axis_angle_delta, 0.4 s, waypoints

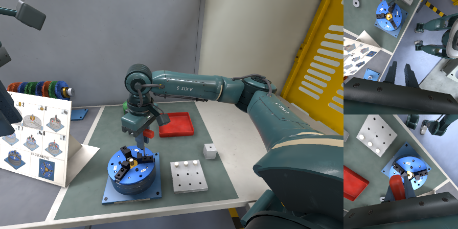R 441 -198 169, 4 4 -100, -42 91 2, 17. L 398 31 380, 0 0 -100, -96 27 0, 22. Base. Head -37 34. Camera 100 -53 521, 66 -50 -57, -60 -80 0

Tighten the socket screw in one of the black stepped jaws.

right position: 0.0 0.0 -0.6; rotation: 0.00 0.00 1.00 7.0; gripper: 0.0
left position: 0.0 0.0 0.0
base: 0.0 0.0 0.0
